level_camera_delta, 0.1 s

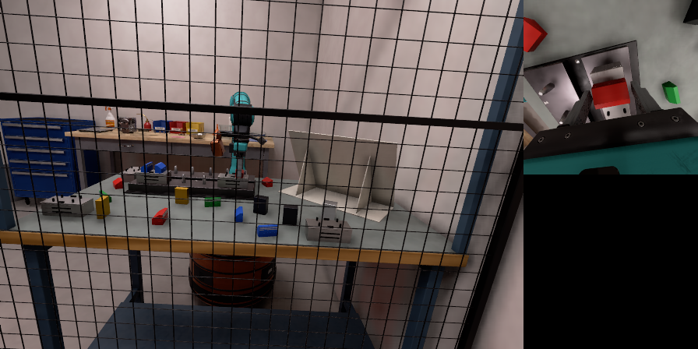R -74 252 995, -1 100 0, 1 0 -100, 70. Base. Camera 346, 1 25 97, 100 -6 0

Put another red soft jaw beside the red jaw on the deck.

R502473503500498500500 B500500500
